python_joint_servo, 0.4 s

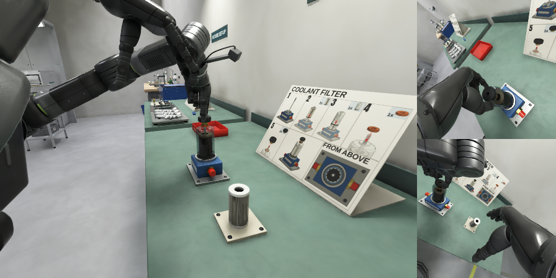R joints 123 32 -59 100 82 -115 62, 461 -136 1170, 0 0 -100, 100 0 0, 96, tips 15 -12 123, 21 106 124, 4 106 125, -13 107 122, -28 104 102. L joints 123 3 -96 54 78 -117 110, 608 91 1047, -1 0 -100, -35 -94 1, 23, tips 14 -20 125, 15 -71 126, 7 -45 63, -10 -42 56, -22 -42 51. Torso joints 182. Camera 440 -517 1183, 27 91 -32, 96 -29 -3
right.servo_j([2.149, 0.566, -1.024, 1.738, 1.433, -2.014, 1.087])
right.gripper.move(0.096)
right.move_thumb(0.015, -0.012, 0.123)
right.move_index(0.021, 0.106, 0.124)
right.move_middle(0.004, 0.106, 0.125)
right.move_ring(-0.013, 0.107, 0.122)
right.move_little(-0.028, 0.104, 0.102)
left.servo_j([2.153, 0.057, -1.679, 0.951, 1.353, -2.033, 1.918])
left.gripper.move(0.023)
left.move_thumb(0.014, -0.020, 0.125)
left.move_index(0.015, -0.071, 0.126)
left.move_middle(0.007, -0.045, 0.063)
left.move_ring(-0.010, -0.042, 0.056)
left.move_little(-0.022, -0.042, 0.051)
torso.move(0.182)

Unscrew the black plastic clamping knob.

left.servo_j([2.174, 0.028, -1.738, 0.901, 1.414, -2.032, 1.953])
left.move_thumb(0.014, -0.019, 0.125)
left.move_index(0.015, -0.072, 0.126)
left.move_middle(0.007, -0.044, 0.063)
left.move_ring(-0.011, -0.042, 0.057)
left.move_little(-0.021, -0.042, 0.051)
